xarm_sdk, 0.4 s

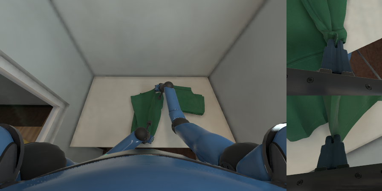R 678 -120 74, 45 30 -84, 0 94 34, 3. L 253 -41 58, 8 -23 -97, -54 -82 15, 3. Base. Head 0 57. Camera 100 1 879, 54 0 -84, 0 -100 0
right.set_servo_cartesian([678.1, -120.1, 73.8, 158.2, 25.2, 170.2])
right.set_gripper_position(24)
left.set_servo_cartesian([253.4, -40.6, 57.6, 171.1, -11.4, -31.6])
left.set_gripper_position(27)
base.move(0.0, 0.0, 0.0)
head.move(0.0, 57.2)

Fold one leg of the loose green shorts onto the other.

right.set_servo_cartesian([677.9, -149.7, 55.2, 153.2, 23.3, 168.7])
right.set_gripper_position(51)
left.set_servo_cartesian([253.6, -53.4, 47.3, 173.3, -11.1, -34.8])
left.set_gripper_position(17)
base.move(-0.1, -0.2, 0.0)
head.move(-0.1, 57.3)
